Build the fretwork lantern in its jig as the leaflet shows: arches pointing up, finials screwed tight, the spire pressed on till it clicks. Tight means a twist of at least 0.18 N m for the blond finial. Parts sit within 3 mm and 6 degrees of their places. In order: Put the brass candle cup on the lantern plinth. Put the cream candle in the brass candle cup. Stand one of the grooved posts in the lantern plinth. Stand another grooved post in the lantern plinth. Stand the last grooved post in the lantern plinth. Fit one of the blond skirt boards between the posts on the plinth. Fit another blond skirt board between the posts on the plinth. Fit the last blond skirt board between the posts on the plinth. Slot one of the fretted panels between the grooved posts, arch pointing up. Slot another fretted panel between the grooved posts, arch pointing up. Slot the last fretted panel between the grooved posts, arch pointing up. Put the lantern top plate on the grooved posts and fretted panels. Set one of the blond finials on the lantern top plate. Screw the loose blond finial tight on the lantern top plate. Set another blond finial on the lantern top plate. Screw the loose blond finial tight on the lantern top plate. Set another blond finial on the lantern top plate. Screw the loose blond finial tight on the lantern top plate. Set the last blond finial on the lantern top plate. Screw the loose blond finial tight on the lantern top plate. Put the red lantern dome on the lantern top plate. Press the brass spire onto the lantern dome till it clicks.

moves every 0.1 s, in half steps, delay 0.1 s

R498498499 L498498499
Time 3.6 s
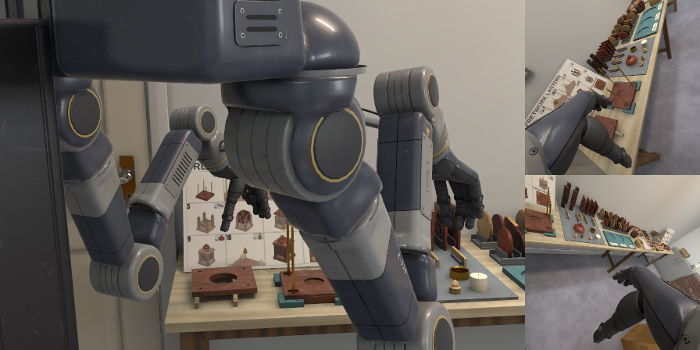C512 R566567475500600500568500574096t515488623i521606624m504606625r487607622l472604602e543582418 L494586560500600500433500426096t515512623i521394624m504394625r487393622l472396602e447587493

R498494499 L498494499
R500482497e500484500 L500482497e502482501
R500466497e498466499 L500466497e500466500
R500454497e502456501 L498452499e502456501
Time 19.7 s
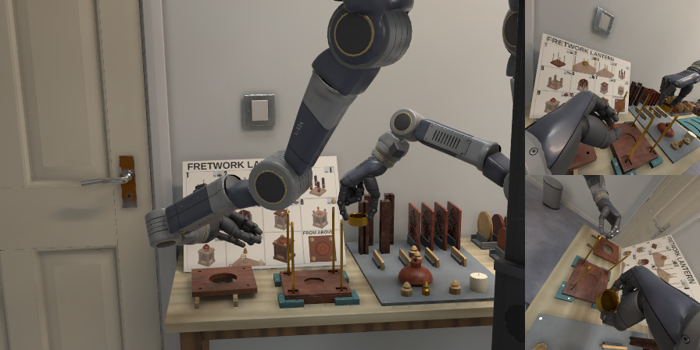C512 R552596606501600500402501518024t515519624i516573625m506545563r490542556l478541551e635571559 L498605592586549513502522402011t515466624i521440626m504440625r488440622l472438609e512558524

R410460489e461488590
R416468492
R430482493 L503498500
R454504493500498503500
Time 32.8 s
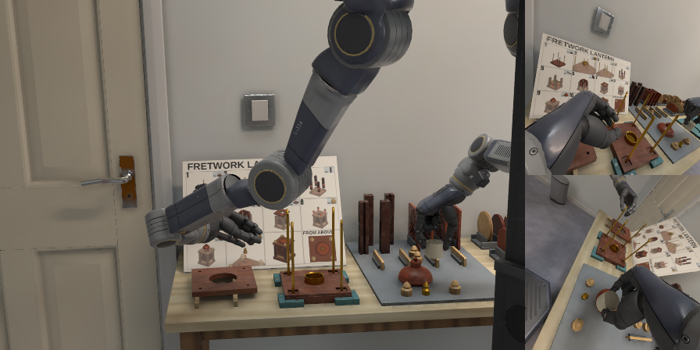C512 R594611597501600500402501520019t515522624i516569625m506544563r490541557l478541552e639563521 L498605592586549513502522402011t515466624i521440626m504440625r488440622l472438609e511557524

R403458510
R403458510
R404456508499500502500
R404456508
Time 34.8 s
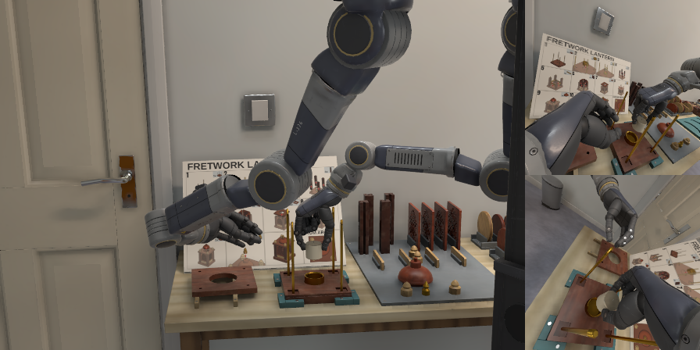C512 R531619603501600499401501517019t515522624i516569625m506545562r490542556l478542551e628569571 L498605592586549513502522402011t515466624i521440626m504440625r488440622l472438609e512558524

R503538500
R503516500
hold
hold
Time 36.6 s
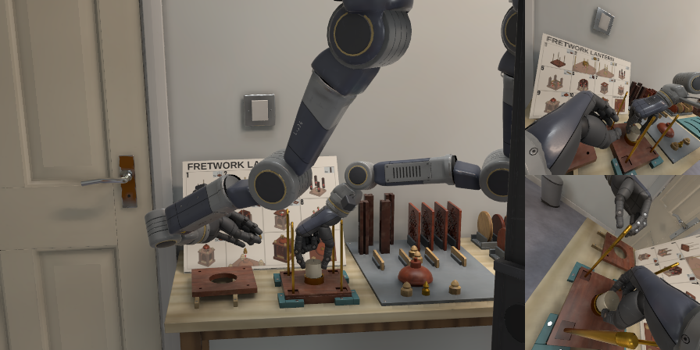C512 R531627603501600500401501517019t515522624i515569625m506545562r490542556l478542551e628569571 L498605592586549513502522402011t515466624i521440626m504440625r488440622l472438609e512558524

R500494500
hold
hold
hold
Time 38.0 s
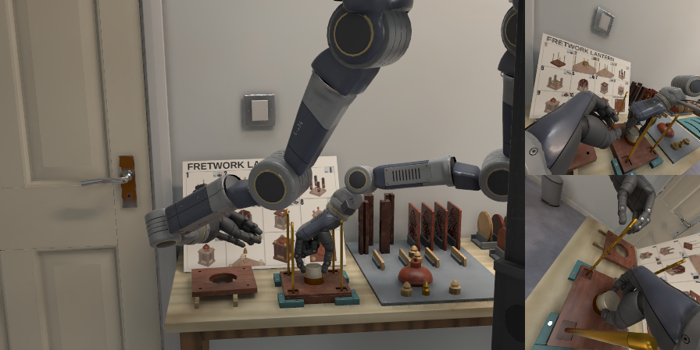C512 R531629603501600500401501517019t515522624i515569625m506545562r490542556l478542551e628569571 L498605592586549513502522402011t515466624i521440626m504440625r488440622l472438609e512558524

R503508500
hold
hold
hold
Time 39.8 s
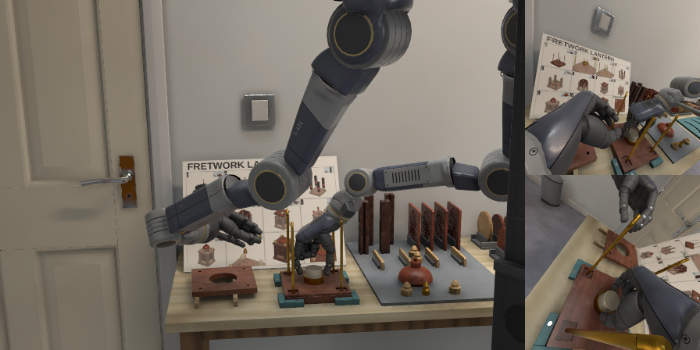C512 R531630603501600500401501517030t515515625i515578626m506543568r490541559l479540554e627569571 L498605592586549513502522402011t515466624i521440626m504440625r488440622l472438609e512558524

Rm500500504r500500504l500500503
Rm500501503r500500502
R501492498r500500502l500500502
R501468498m500500501
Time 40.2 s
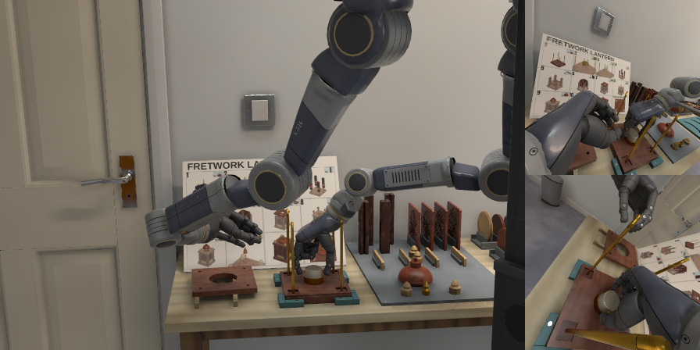C512 R531630603501600500401501517031t515515625i515578626m506544574r490540565l478540558e628569571 L498605592586549513502522402011t515466624i521440626m504440625r488440622l472438609e512558524

R501442498
R503416500l501499501
R504398498
R504392501
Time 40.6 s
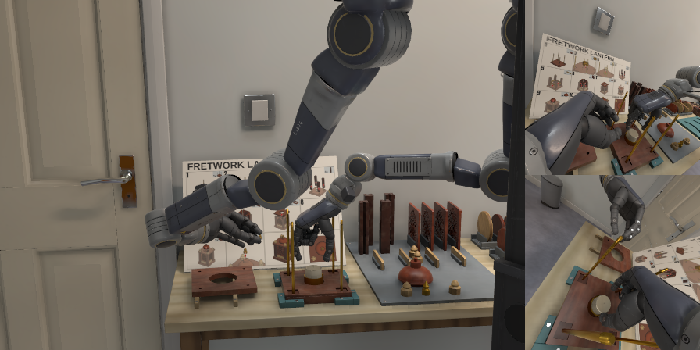C512 R531616603500600500401500517031t515515625i515579626m506543574r490540566l479539559e628569571 L498605592586549513502522402011t515466624i521440626m504440625r488440622l472438609e512558524

R504394501
R503402500
R504418501
R514448514
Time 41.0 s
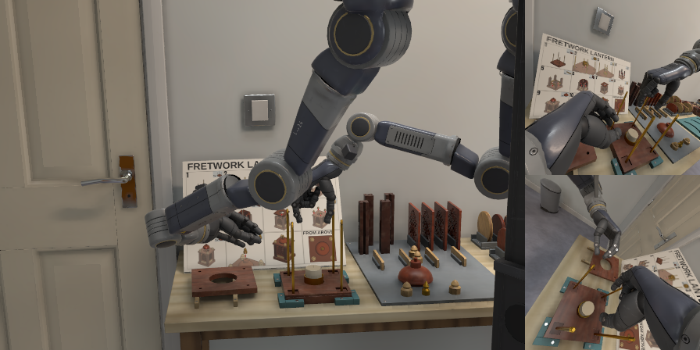C512 R531594603500600500401500517031t515515625i515579626m506543574r490540566l479539560e625568575 L498605592586549513502522402011t515466624i521440626m504440625r488440622l472438609e512558524

R530474530498496499500
R550488553500494500500
R564494570500492500500
R572502576500492500500
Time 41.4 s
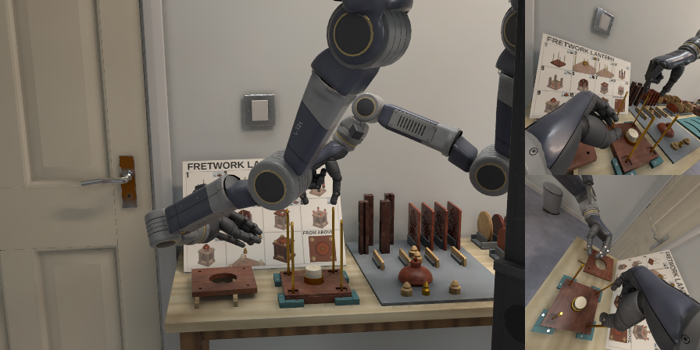C512 R539589612500600500401500514031t515515625i515579626m506543574r490540566l479539560e627568577 L498605592586549513502522402011t515466624i521440626m504440625r488440622l472438609e512558524

R573508578500492500500
R572510579500492500500
R572510582500492500500
R572506582500490500500
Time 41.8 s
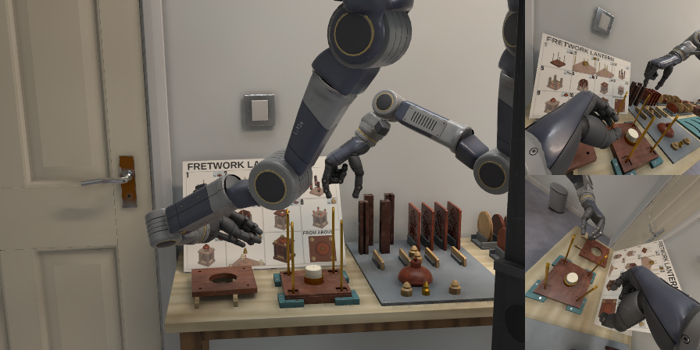C512 R554590630500600500400500508031t515515625i515579626m506543574r490540566l479539560e630567580 L498605592586549513502522402011t515466624i521440626m504440625r488440622l472438609e512558524

R572504582500490500500
R573506580500492500500
R573508580500492500500e518476550
R569508579501492498500
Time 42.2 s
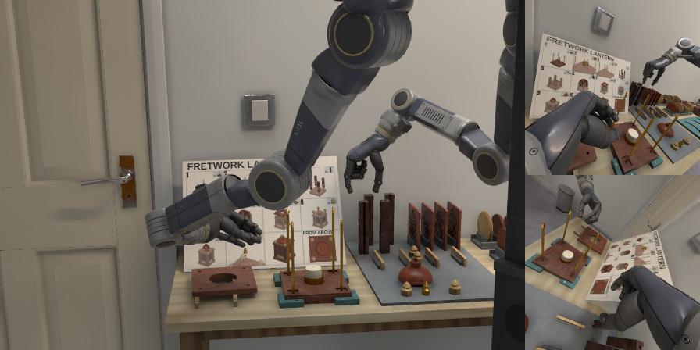C512 R570592648500600499400500501031t515515625i515579626m506543574r490540566l479539560e633563589 L498605592586549513502522402011t515466624i521440626m504440625r488440622l472438609e512558524

R563510571501492498500
R550516553
R535518532502496501500
R518512515
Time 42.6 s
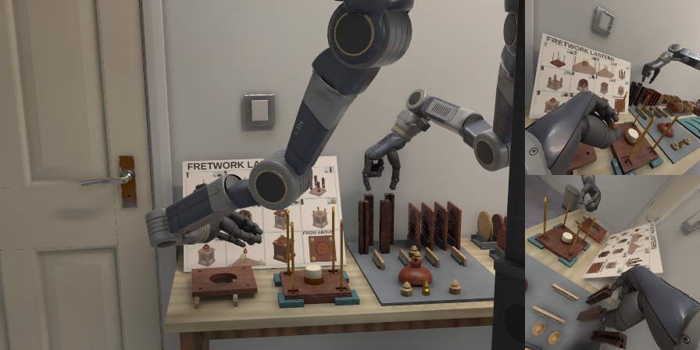C512 R582595662500600499400500496031t515515625i515579626m506543574r490540566l479539560e636558597 L498605593586549513502522402011t515466624i521440626m504440625r488440622l472438609e512558524

hold
hold
hold
hold
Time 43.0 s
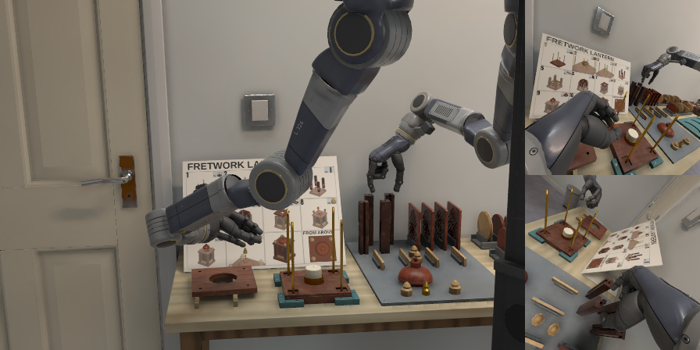C512 R583596663500600500400500495031t515515625i515579626m506543574r490540566l479539560e636558598 L498605592586549513502522402011t515466624i521440626m504440625r488440622l472438609e512558524

R502514494t500502500i500498500
R504528493t500506500i500494500
R504534495498502499500
R503532497t500505500i500494500
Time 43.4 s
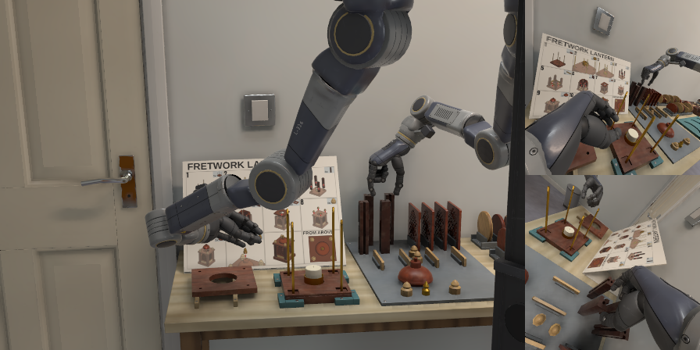C512 R584600662500600500400500495025t516518625i515575626m506543574r490540566l479539560e636559596 L498605592586549513502522402011t515466624i521440626m504440625r488440622l472438609e512558524

R503530497t500502499i500497499
R503524497t500508498i501491498m500500499r500500499l500500499
R503512497t500502499i500497499m500501500r499500500l500501500
Rt500507499i500493499m500500498r500500499l500500499
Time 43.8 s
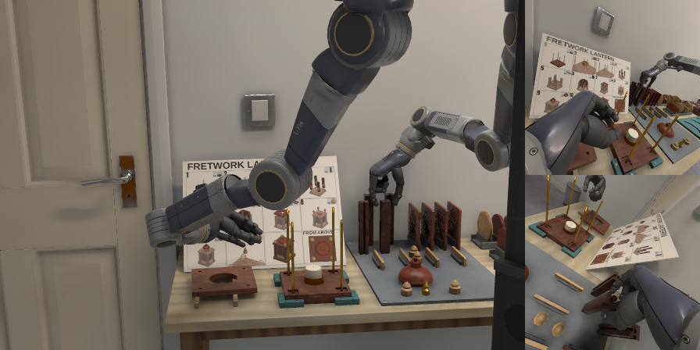C512 R584607662500600499400500496015t516525624i516567624m506543574r490540565l479539559e635559595 L498605592586549513502522402011t515466624i521440626m504440625r488440622l472438609e512558524

Rt500511498i501489498m500500497r500500497l500500497
Rt499497501i499503501m500500501r500500501l500500501
Ri499507501
Rt500493501i499508501r500500502l500500502
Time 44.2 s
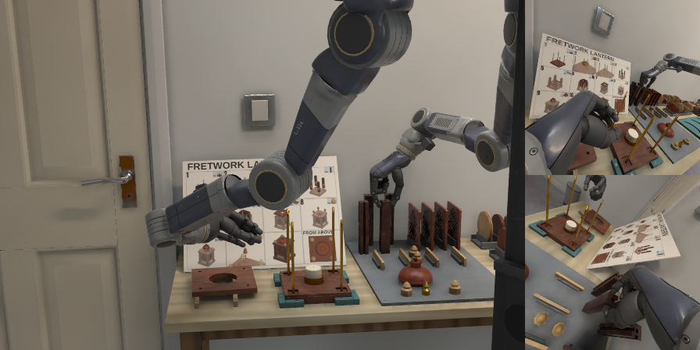C512 R584607662500600499400500496012t515527624i516566625m506543573r490540565l479539558e636559595 L498605592586549513502522402011t515466624i521440626m504440625r488440622l472438609e512558524

Rt500497501i500503501
Rt500499500
Rt500506500i500496500
Rt500507500i500493500
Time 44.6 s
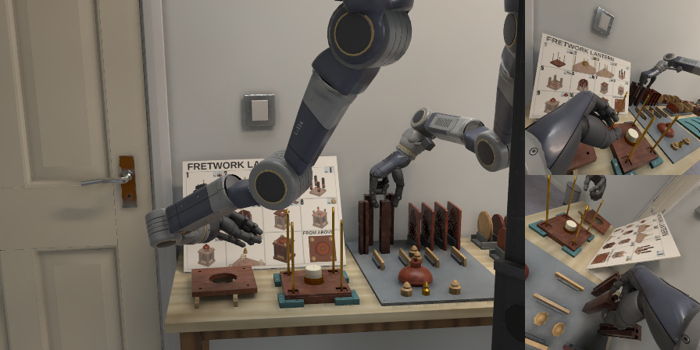C512 R584607662500600499400500496018t515523624i515570626m506544574r490540566l478539560e636559595 L498605592586549513502522402011t515466624i521440626m504440625r488440622l472438609e512558524

Ri500493500
Rt500505500i500493500
Rt500505500i500493500
Rt500504499i500494498
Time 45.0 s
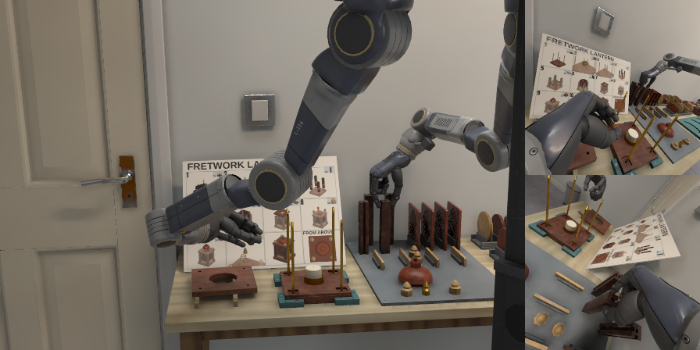C512 R584607662500600499400500496010t515529625i515564627m506544574r490540566l478539560e636559595 L498605592586549513502522402011t515466624i521440626m504440625r488440622l472438609e512558524

Rt501509497i502489496m500500498r500500498l501500498
R501500498t502516495i503485494m500500497r500500497
Rt502517495i503485495m500500497r500500497l501500497
Rt501517495i502485495m500500497r500500497
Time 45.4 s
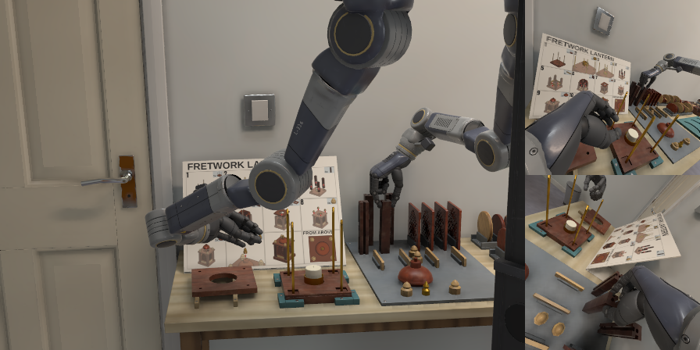C512 R584607662500600499400500496008t515529624i516562625m506544572r490540563l479539557e636559595 L498605592586549513502522402011t515466624i521440626m504440625r488440622l472438609e512558524

Rm500500497r500500497l501500498
Rt502517495m500500497r500500497l500500498
Rm500500497r500500497l500500498
hold
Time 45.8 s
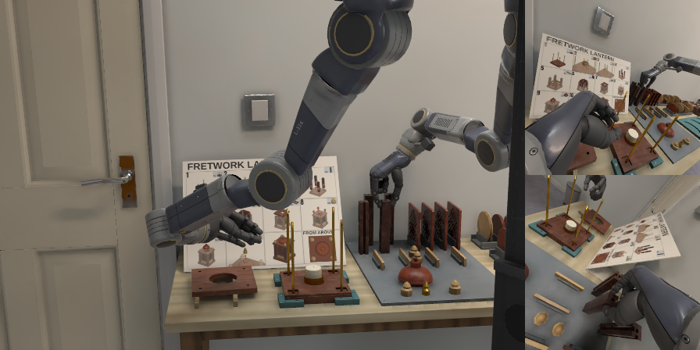C512 R584607662500600499400500496008t515530624i515562625m506544568r490540560l479539555e636559595 L498605592586549513502522402011t515466624i521440626m504440625r488440622l472438609e512558524

R501494498m500500497r500501497l500501498
R501472498
R501446498m500500497l500501498
R495428490500504500500
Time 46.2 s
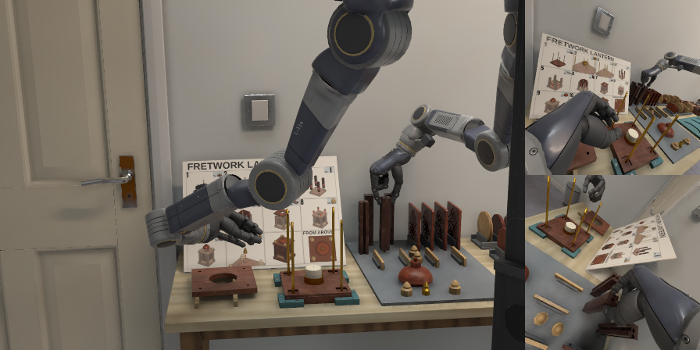C512 R584601662500600500400500496008t515530624i515562625m507544565r490541557l479540552e636559596 L498605592586549513502522402011t515466624i521440626m504440625r488440622l472438609e512558524

R487422478500508500500m500501498r499501499l500501499
R477426459500516500500
R465436442500526500500
R458450428500532500500r500502499
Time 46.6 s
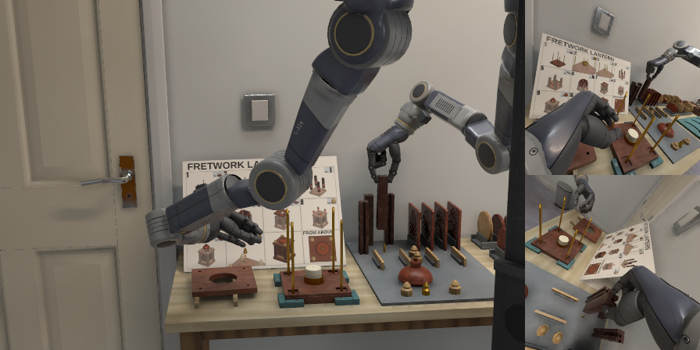C512 R579586655500600500400500509009t515530624i515562625m507545563r490541556l478541551e635562591 L498605592586549513502522402011t515466624i521440626m504440625r488440622l472438609e512558524

R454460422500534500500
R452468420500536500500
R454472422500536500500
R452476423499536502500
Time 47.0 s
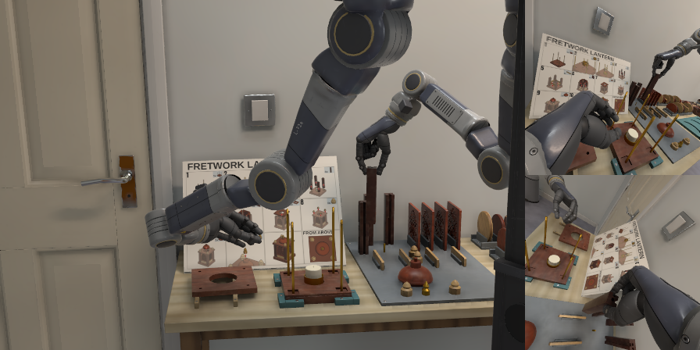C512 R569578638500600501406500535009t515530624i515562625m507545563r490543556l478541551e633567579 L498605592586549513502522402011t515466624i521440626m504440625r488440622l472438609e512558524

R448478425499536502500
R447478429500536500500
R449476433500536500500
R449476436499536502500
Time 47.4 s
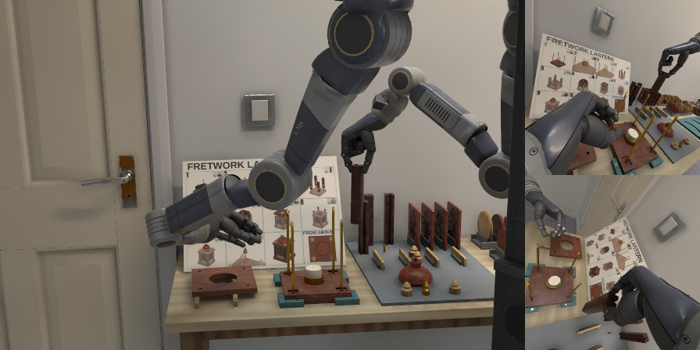C512 R557573623500600501419500559009t515530624i515562625m507545563r490543556l478541551e630569573 L498605592586549513502522402011t515466624i521440626m504440625r488440622l472438609e512558524

R449476436497536500500
R448476441500536500500
R449476446500536500500e453482534
R449476449500536500500e442476538
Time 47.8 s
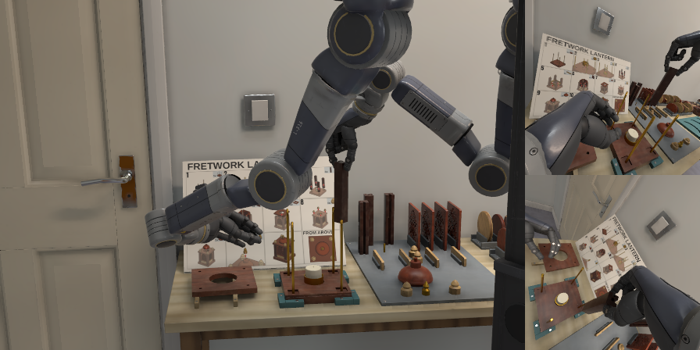C512 R545569610500600500438500578009t515530624i515562625m507545563r490543556l478541551e622566578 L498605592586549513502522402011t515466624i521440626m504440625r488440622l472438609e511557524

R448474453500536500500
R449476455499536502500
R451478459499536502500
R451478462500536500500
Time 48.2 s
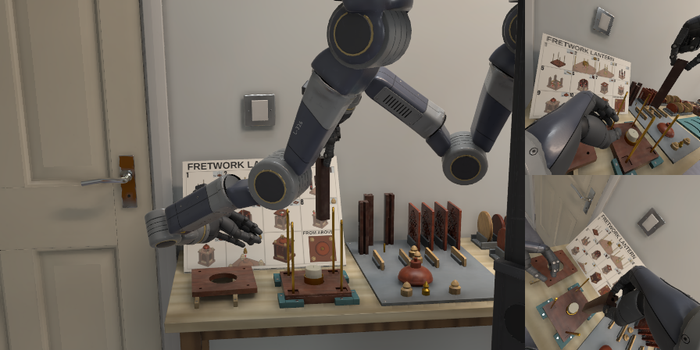C512 R534564600500600500461500592009t515530624i515562625m507545563r490543556l478541551e606560582 L498605592586549513502522402011t515466624i521440626m504440625r488440622l472438609e512558524

R453474463500536500500
R457478467499532502500e427478447
R462484471499526502500e438490409
R469492469500524500500e450488413
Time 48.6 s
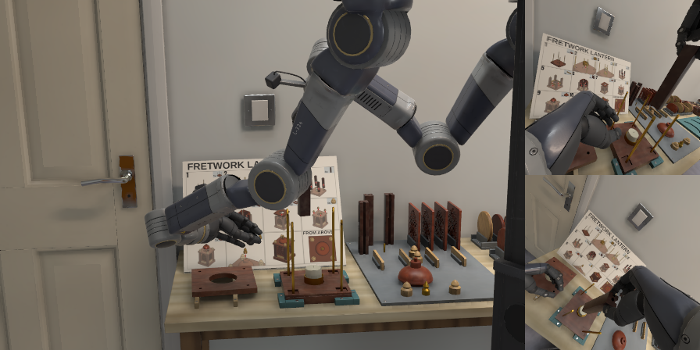C512 R524559593500600499484501599008t515530624i515562625m507545563r490543556l478541551e591555572 L498605592586549513502522402011t515466624i521440626m504440625r488440622l472438609e512558524

R472496471501524498500e458482438
R477502478500520500500e468482460
R488502490e484488481
R498500499502502501500
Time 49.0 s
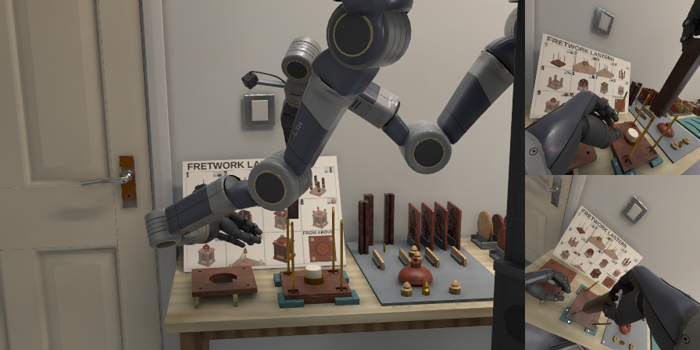C512 R518559588500600499498501600008t515530624i515562625m507545563r490543556l478541551e584552562 L498605592586549513502522402011t515466624i521440626m504440625r488440622l472438609e512558524

R503498500
R504498498
hold
hold
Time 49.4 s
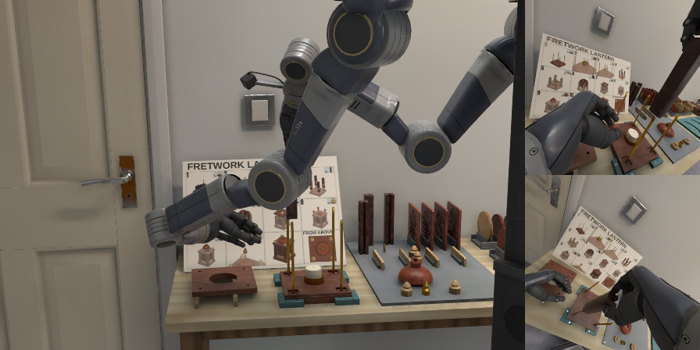C512 R518559588500600500498500600008t515530624i515562625m507545563r490543556l478541551e584552562 L498605592586549513502522402011t515466624i521440626m504440625r488440622l472438609e512557524

hold
hold
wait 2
R506498500
hold
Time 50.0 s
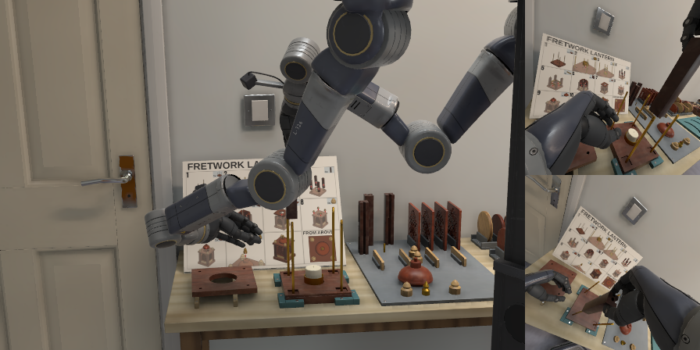C512 R518559588500600500498500600008t515530624i515562625m507545563r490543556l478541551e584552562 L498605592586549513502522402011t515466624i521440626m504440625r488440622l472438609e512557524

R504498501
hold
hold
hold
R503502500
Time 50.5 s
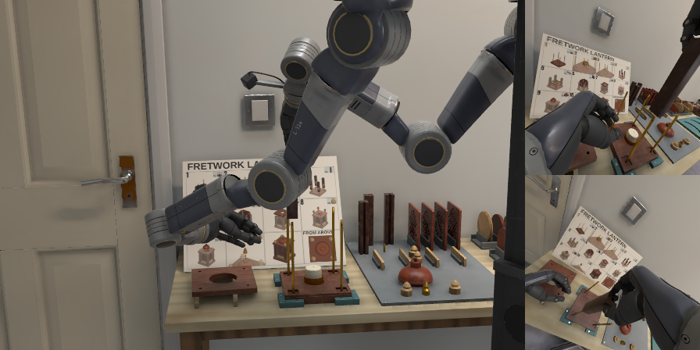C512 R518559589500600500498500600008t515530624i515562625m507545563r490543556l478541551e584552562 L498605592586549513502522402011t515466624i521440626m504440625r488440622l472438609e512557524

R503506500497502500500
R503510500
R503508500
R503508500
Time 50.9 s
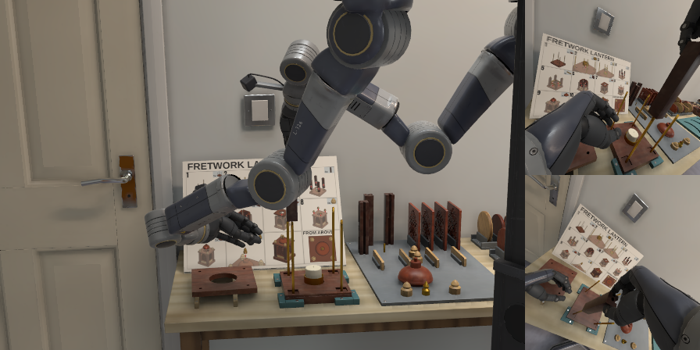C512 R518561589500600499499501600008t515530624i515562625m507545563r490543556l478541551e585552562 L498605592586549513502522402011t515466624i521440626m504440625r488440622l472438609e512557524

R503508500
R504508498
R504508498
R503506500
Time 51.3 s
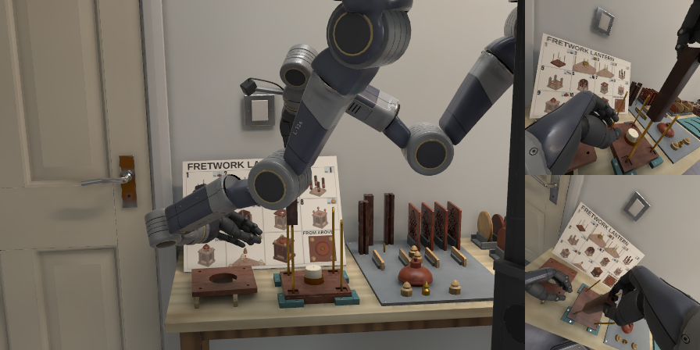C512 R518563589500600499499501600008t515530624i515562625m507545563r490543556l478541551e586553562 L498605592586549513502522402011t515466624i521440626m504440625r488440622l472438609e512557524

R503504500
hold
hold
hold
R504524498
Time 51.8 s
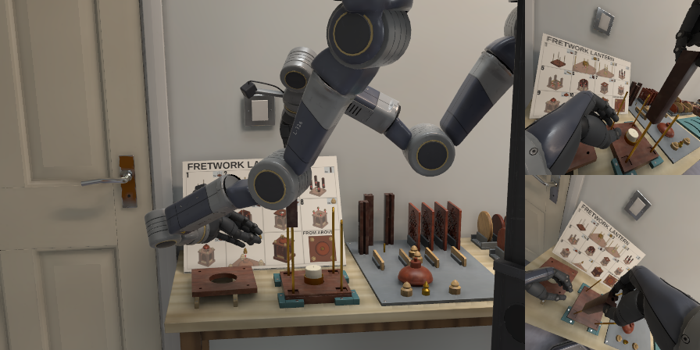C512 R518564589500600499499501600008t515530624i515562625m507545563r490543556l478541551e586553562 L498605592586549513502522402011t515466624i521440626m504440625r488440622l472438609e512557524

R506550500
R506568500
R506576500
R504580498
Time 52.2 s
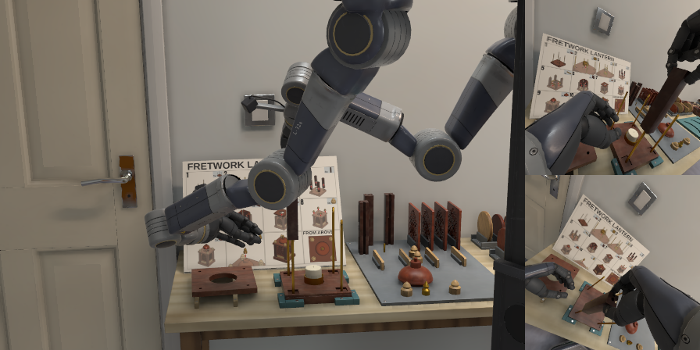C512 R518576589500600499499501600008t515530624i515562625m507545563r490543556l478541551e592558561 L498605592586549513502522402011t515466624i521440626m504440625r488440622l472438609e512557524

R503580497
R501578498
R503576500
R503562500
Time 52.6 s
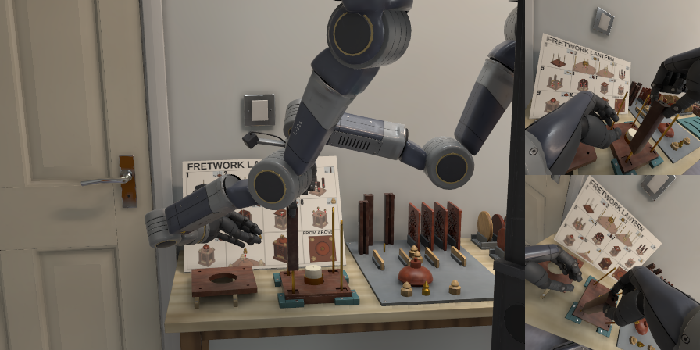C512 R518593589500600499499501600008t515530624i515562625m507545563r490543556l478541551e596561560 L498605592586549513502522402011t515466624i521440626m504440625r488440622l472438609e512557524

R504546498
R504530498
R503520497
R501508498
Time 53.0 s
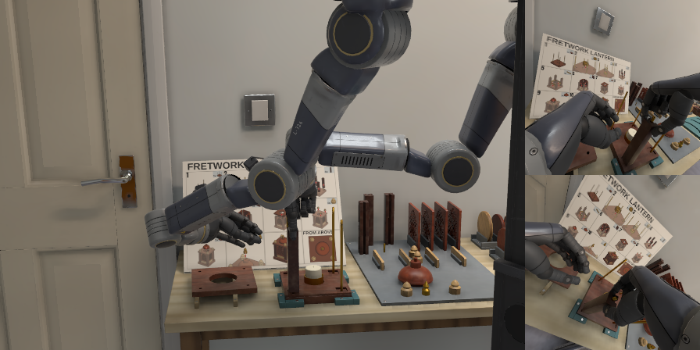C512 R518603589500600499499501600008t515530624i515562625m507545563r490543556l478541551e598562560 L498605592586549513502522402011t515466624i521440626m504440625r488440622l472438609e512557524

hold
R503498500t501517495
hold
Rt501513497i502489497
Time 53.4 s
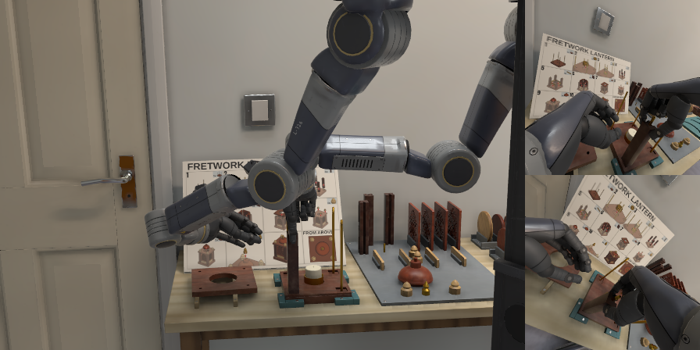C512 R518604588500600499499501600008t515530624i515562625m507545563r490543556l478541551e598562560 L498605592586549513502522402011t515466624i521440626m504440625r488440622l472438609e511557524

Rt500504499i500496499
Rt500499500i500501500
Rt500498500i500502500
Rt500497500i500503500
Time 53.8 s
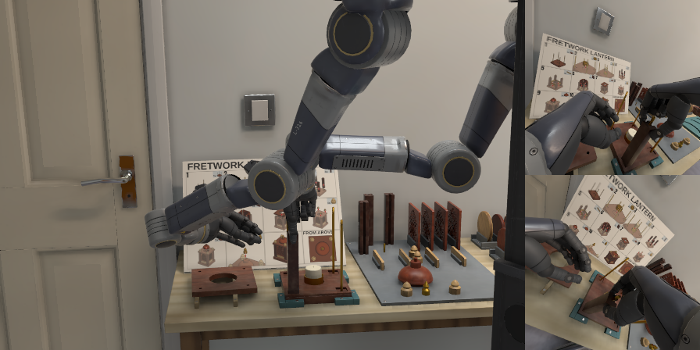C512 R518604588500600499499501600011t515528625i515564626m507545563r490543556l478541551e598562560 L498605592586549513502522402011t515466624i521440626m504440625r488440622l472438609e511557524

Rt501496500i500503500
Rt501493500i500507500m500498503r500498504l500499502
Rt500496500m500499503l501498505
Rm500498508r500498507l500499504
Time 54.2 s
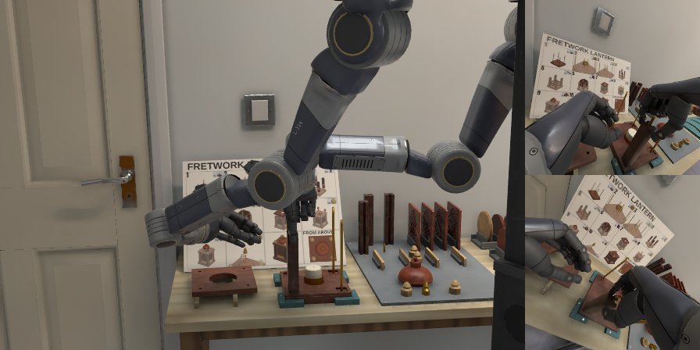C512 R518604588500600499499501600019t515523625i515570626m507544565r490542558l478541553e598562560 L498605592586549513502522402011t515466624i521440626m504440625r488440622l472438609e511557524

Rm500499507r500500504
Rm500500506r500500504l500500502
Rm500501504r500500502
R501496498r500500502
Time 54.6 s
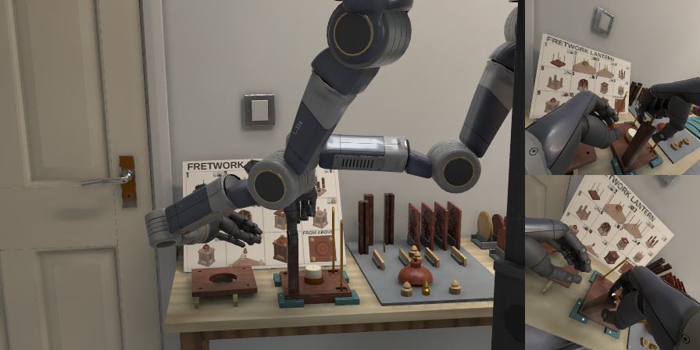C512 R518604588500600499499501600020t515522625i515572626m507543572r490541564l478540557e598562560 L498605592586549513502522402011t515466624i521440626m504440625r488440622l472438609e511557524

R503474500m499501503r500500502l500500502
R504450501
R506442502m499500500
R509446505m500500499l501500501
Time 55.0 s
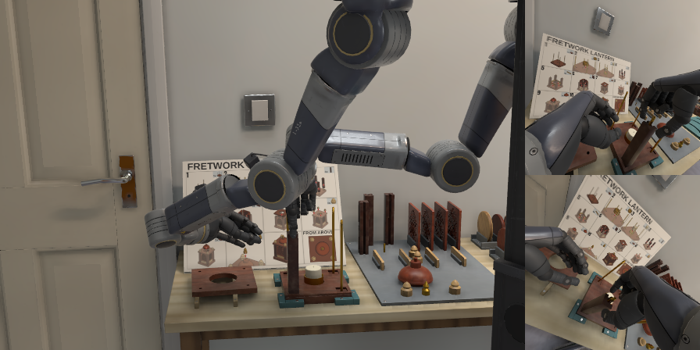C512 R519597589500600499499501600021t515522625i515572626m506544575r490541566l478540559e597561560 L498605592586549513502522402011t515466624i521440626m504440625r488440622l472438609e511557524

R523464519
R541482538
R561496552
R573500562500498500500
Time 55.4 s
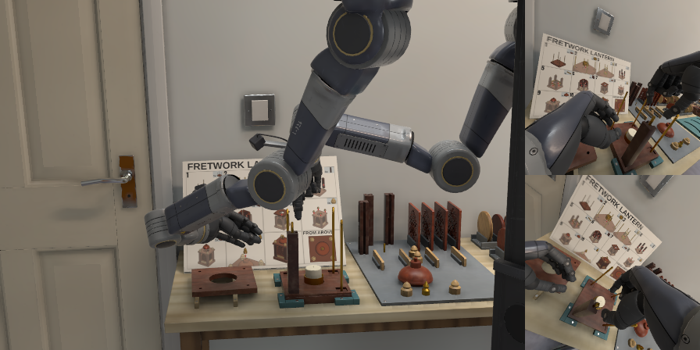C512 R524590594500600499499501600021t515522625i515572626m506544574r490541566l479540559e602564562 L498605592586549513502522402011t515466624i521440626m504440625r488440622l472438609e511557524

R575502569
R571502573
R567504575503498500500
R565504578
